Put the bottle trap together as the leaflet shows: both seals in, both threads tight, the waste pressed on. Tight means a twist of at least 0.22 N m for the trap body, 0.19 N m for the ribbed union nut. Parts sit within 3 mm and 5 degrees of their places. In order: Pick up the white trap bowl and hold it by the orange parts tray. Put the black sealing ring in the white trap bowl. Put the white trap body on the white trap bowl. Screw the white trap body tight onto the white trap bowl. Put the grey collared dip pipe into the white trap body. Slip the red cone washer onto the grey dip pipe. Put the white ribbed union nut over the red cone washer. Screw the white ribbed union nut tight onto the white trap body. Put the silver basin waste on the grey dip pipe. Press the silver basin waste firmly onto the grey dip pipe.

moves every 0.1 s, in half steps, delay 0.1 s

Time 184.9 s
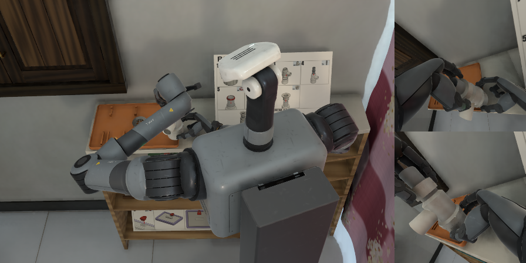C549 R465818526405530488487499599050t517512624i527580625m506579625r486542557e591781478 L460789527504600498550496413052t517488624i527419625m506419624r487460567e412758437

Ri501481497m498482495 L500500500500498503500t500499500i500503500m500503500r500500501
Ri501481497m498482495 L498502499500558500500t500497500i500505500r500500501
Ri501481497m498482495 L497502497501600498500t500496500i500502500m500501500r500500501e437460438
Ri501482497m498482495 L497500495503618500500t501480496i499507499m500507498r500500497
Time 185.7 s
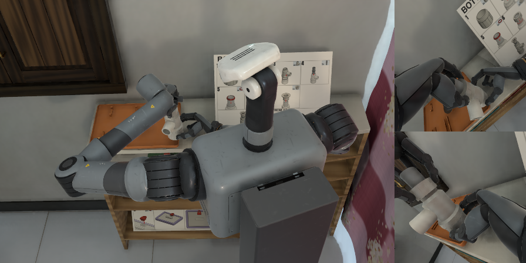C549 R465818526405530488487499599050t518512624i527580625m506579625r486542557e591781478 L460789526501600498472498404040t517480623i526425624m506423624r487460564e402747428

Rt503538490i501481496m498483495 L499500502503596497500t502475494i499513498m500513497r500500497
Ri501481496m498483495 L499500502503598497500t502478495i499511498m500511497r500500497
Ri501481497m498483495 L500500500503608497500t501481496i499509499m500510498
Ri501481497m498483495 L502500501501614498500t501484497i499508499m500508498r500499497
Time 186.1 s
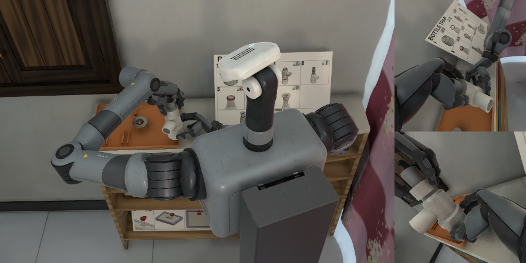C549 R465818526405530488487499599050t518512624i527580625m506579625r486542557e591781478 L460789526501600499415500448040t517481623i526425624m506423624r487460560e402741434

Ri501481497m498483495 L503500503503618500500t500485497i499507499
Ri501481497m498483495 L503502500503620500500t500490498i500505499m500505499r500500499
Rt502537490i501481497m498483495 L503502500501622498500t500497500i500501500m500501500r500501501
Ri501481497m498483495 L503500500501608498500t500501500i500499500m500499500r500501502
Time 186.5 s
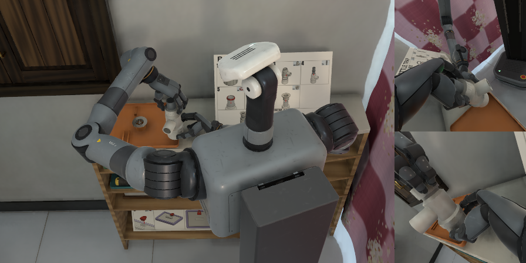C549 R465818527405530488487499599050t518512624i527580625m506579625r486542557e591781478 L460790526502600501405501531041t517481623i526424625m506423624r487459558e414741453

Ri501481497m498483495 L504498498500562500500t500501500i500499500m500499500
Ri501481497m498482495 L501500498500522503500t500501500i500498500m500498500e514488515
Ri501481497m498482495 Lt499502500i500498500m500498500
Ri501481497m498482495 Lt499508500i501494500m500493500r500500502
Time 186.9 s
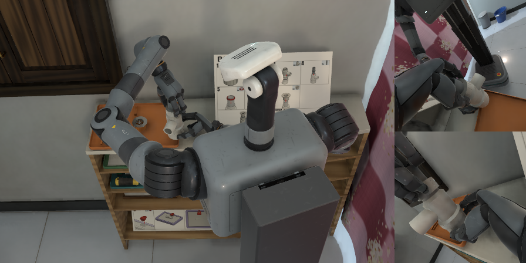C549 R465818527405530488487499599050t516513624i527580625m506579625r486542557e591781478 L460790526503600501431502573046t518483624i526422625m506421624r487460559e424738463

Ri501481497m498482495 Lt499509500i501492500m500493500r500500504
Ri501482497m498482495 Lt500506500i501495500m500496500r500500505
Rt505537490i501482497m498482495 Lt500502500i500499500m500501500r500500505
Ri501482497m498482495 Lm500501500
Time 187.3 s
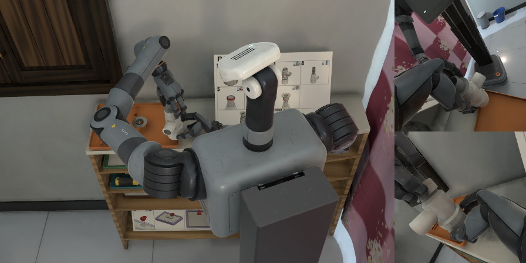C549 R465818526405530488487499599050t516513624i527580625m506579625r486542557e591781478 L460790526502600501432501573061t517491624i527414625m506414624r487460564e424738463

Ri501482497m498482495 L500498497500494500500m500501500
Ri501482497m498482495 L500498497498458499500
Ri501482497m498482495 L498500499497416500500
Ri501482497m498482495 L498500499497394500500
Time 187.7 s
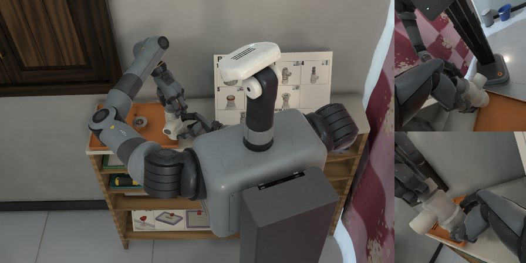C549 R465818526405530488487499599050t516513624i527580625m506579625r486542557e591781478 L460790526502600501423501564060t517491624i527415625m506415624r487460566e422739460

Ri501482497m498482495 L497498497498388499500e426510411
Ri501482497m498482495 L498498496500388500500
Ri501482497m498482495 L501498498498388499500
Ri501482497m498482495 L503498500498392499500
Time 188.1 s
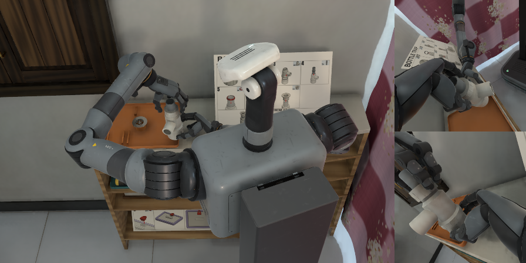C549 R464818526405530488487499599050t516513624i527580625m506579625r486542557e591781478 L460790526500600500401500488059t517491624i527415625m506415624r487460566e407741443

Ri501482497m498482495 L501500498498398499500
Ri501482497m498482495 L503500497500402500500e490536444
Ri501482497m498482495 L505498497501398498500e518590455
Ri501482497m498482495 L503498497501392498500e534598476
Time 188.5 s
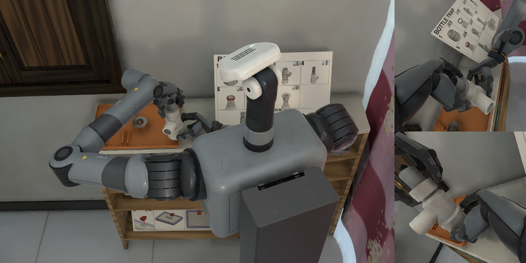C549 R465818526405530488487499599050t516513624i527580625m506579625r486542557e591781478 L460790526501600499437499422059t517491624i527415625m506415624r487460566e401743429

Ri501482497m498482495 L500500500500388500500
Ri501482497m498482495 L500498503499388502500t500494500i499506500m500505500
Ri501482497m498482495 L500498503499388502500t500489500i499511500m500511500
Rt505537490i501482497m498482495 L502500501499412502500t500495500i500502500m500502500
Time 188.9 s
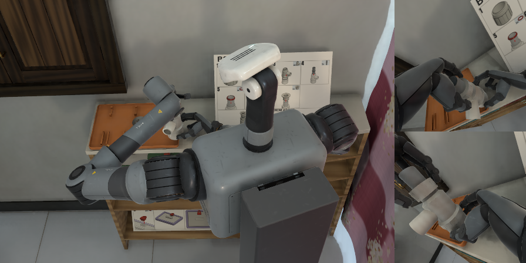C549 R465818526405530488487499599050t516513624i527580625m506579625r486542557e591781478 L460789526503600499523498403054t517489624i527419625m506418624r487460566e412762432

Ri501482497m498482495 L503500500500456503500t501484498i500507499m500507499r500500498
Ri501482497m498482495 L500500500500516503500t502473494i499512498m500512497r500500497
Ri501481497m498482495 L498500499502574501500t503466490i499518497m500517495
Ri501481497m498482495 L497500497503608500500r500500497e442450448
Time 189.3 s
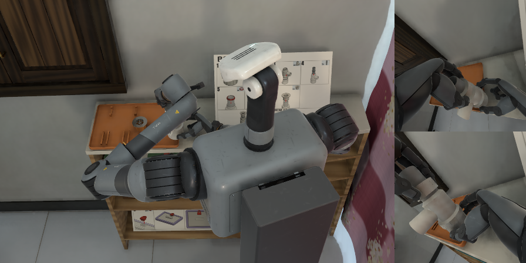C549 R465818527405530488487499599050t517513624i527580625m506579625r486542557e591781478 L460790527502600499537498407041t517481623i526423624m506423624r487460564e412762431

Ri501481497m498482495 L497500497503620500500i499519496m500518495r500500497
Ri501481497m498482495 L498498499503618500500t502471492i499517497m500516496
Ri501481497m498482495 L502500501504612498500t502475493i499515497m500515496r500500497
Ri501482497m498482495 L500500503504608498500t501479495i499512498m500512497
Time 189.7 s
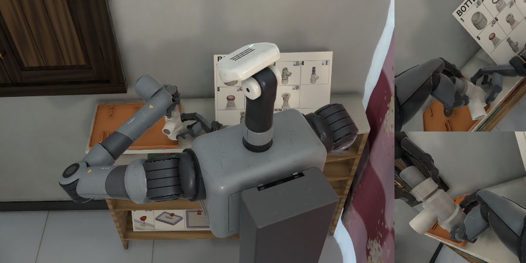C549 R465818526405530488487499599050t517513624i527580625m506579625r486542557e591781478 L460790526501600499454499411041t517481623i526423625m506423624r487460561e403750427

Ri501481497m498482495 L499500502503606500500t501482496i499510499m500510498r500499497
Ri501481497m498482495 L500500500503610500500t501484497i499509499m500509498
Ri501481497m498482495 L503498500501616498500t501485497i499508499m500508498
Ri501481497m498482495 L503498500501620498500t501489498i500506499m500506499r500499499
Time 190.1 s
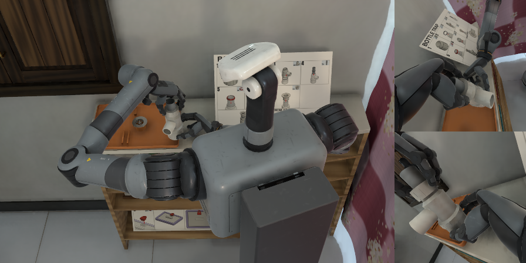C549 R465818526405530488487499599050t517513624i527580625m506579625r486542557e591781478 L460790526500600501408501462041t517481623i526423625m506423624r487459558e405746436

Ri501481497m498482495 L503498500503620500500t500496500i500502500m500502500r500500501
Ri501482497m498482495 L504498498502614501500t499500500i500499500m500499500
Ri501482497m498482495 L503498497500572500500t500501500i500498500m500499500r500501501
Ri501482497m498482495 L501498498499528502500t500501500i500498500m500498500
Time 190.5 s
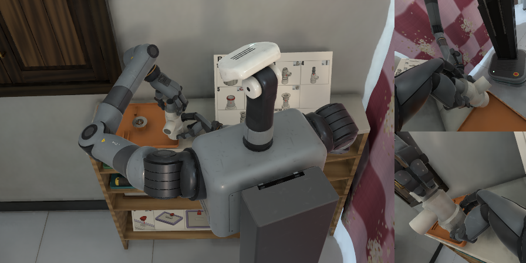C549 R465818527405530488487499599050t517513624i527580625m506579625r486542557e591781478 L460790526502600502414501552045t517483624i526423625m506422625r487459558e420743457

Ri501481497m498482495 Lt500501500i500497500m500498500
Ri501481497m498482495 Lt500506500i501495500m500494500r500500501
Ri501481497m498482495 Lt500509500i501494500m500493500r500500504
Ri501482497m498482495 Lt500506500m500496500r500501506
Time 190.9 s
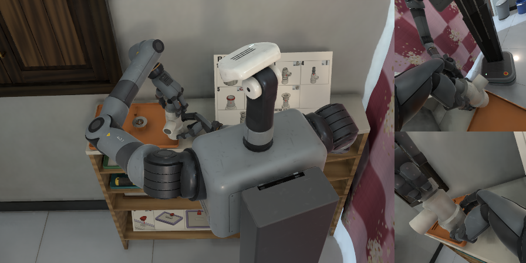C549 R465818526405530488487499599050t517513624i527580625m506579625r486542557e591781478 L460789526502600501417501556050t517486624i527419625m506419625r487459559e420742458

Ri501482497m498482495 Li500498500r500500506
Ri501481497m498482495 Lr500500504
Ri501481497m498482495
Ri501481497m498482495 L500500497500474500500r500500501
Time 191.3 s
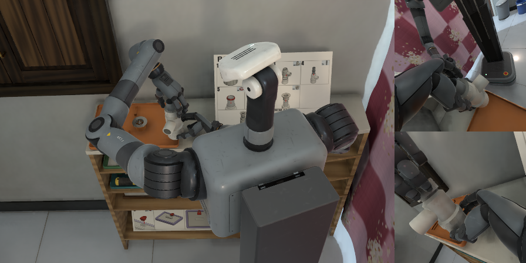C549 R465818526405530488487499599050t517513624i527580625m506579625r486542557e591781478 L460789526502600501417501556060t517492624i527415625m506415625r487460565e420742458

Ri501482497m498482495 L500500500498430499500r500500501
Ri501482497m498482495 L498500499498398499500
Ri501481497m498482495 L497500497498388499500
Ri501481497m498482495 L498500499498388499500e445508411
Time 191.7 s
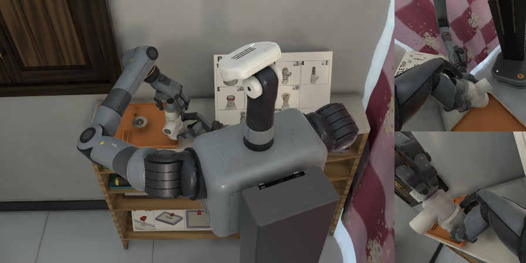C549 R465818526405530488487499599050t517513624i527580625m506579625r486542557e591781478 L460790526501600501400501505060t517492624i527415625m506415625r487460567e410747444

Ri501482497m498482495 L500498500497390497500
Ri501482497m498482495 L503500500497392497500e472512431
Ri501482497m498482495 L503500500497392500500e491536443
Ri501481497m498482495 L502498501499392502500
